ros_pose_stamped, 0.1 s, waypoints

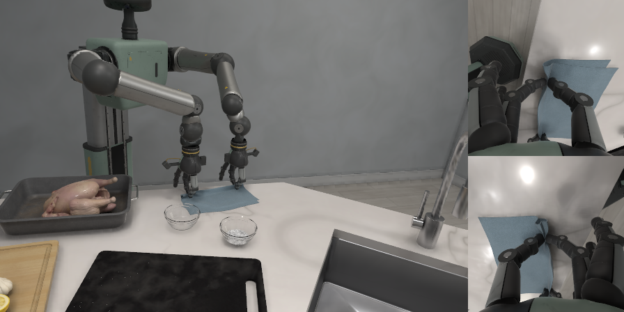R 516 -195 25, -1 0 -100, -86 51 1, 0, tips 0 -11 144, 23 78 145, 0 7 144, -23 78 145. L 616 -35 24, 1 1 -100, 86 -51 0, 0, tips 0 11 144, 23 -77 145, 0 -6 144, -23 -78 145. Camera 1136 -1055 593, -43 82 -37, 87 49 7
right_pose: {position: {x: 0.5159, y: -0.1953, z: 0.0246}, orientation: {x: 0.493, y: -0.870, z: -0.002, w: 0.002}}
right_gripper: {position: 0.0000}
right_thumb: {thumb_x: 0.0000, thumb_y: -0.0108, thumb_z: 0.1437}
right_index: {index_x: 0.0230, index_y: 0.0781, index_z: 0.1446}
right_middle: {middle_x: 0.0000, middle_y: 0.0065, middle_z: 0.1437}
right_ring: {ring_x: -0.0230, ring_y: 0.0782, ring_z: 0.1451}
left_pose: {position: {x: 0.6162, y: -0.0346, z: 0.0235}, orientation: {x: -0.870, y: -0.493, z: -0.005, w: 0.001}}
left_gripper: {position: 0.0000}
left_thumb: {thumb_x: 0.0000, thumb_y: 0.0107, thumb_z: 0.1440}
left_index: {index_x: 0.0230, index_y: -0.0775, index_z: 0.1451}
left_middle: {middle_x: 0.0000, middle_y: -0.0060, middle_z: 0.1442}
left_ring: {ring_x: -0.0230, ring_y: -0.0778, ring_z: 0.1450}

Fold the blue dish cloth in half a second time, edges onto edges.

right_pose: {position: {x: 0.5060, y: -0.1958, z: 0.0245}, orientation: {x: 0.503, y: -0.864, z: -0.003, w: 0.004}}
right_thumb: {thumb_x: 0.0000, thumb_y: -0.0019, thumb_z: 0.1400}
right_index: {index_x: 0.0230, index_y: 0.0778, index_z: 0.1448}
right_middle: {middle_x: 0.0000, middle_y: -0.0046, middle_z: 0.1382}
right_ring: {ring_x: -0.0230, ring_y: 0.0784, ring_z: 0.1448}
left_pose: {position: {x: 0.6125, y: -0.0384, z: 0.0234}, orientation: {x: -0.879, y: -0.476, z: -0.004, w: 0.000}}
left_thumb: {thumb_x: 0.0000, thumb_y: 0.0002, thumb_z: 0.1393}
left_index: {index_x: 0.0230, index_y: -0.0785, index_z: 0.1452}
left_middle: {middle_x: 0.0000, middle_y: 0.0064, middle_z: 0.1384}
left_ring: {ring_x: -0.0230, ring_y: -0.0794, ring_z: 0.1446}
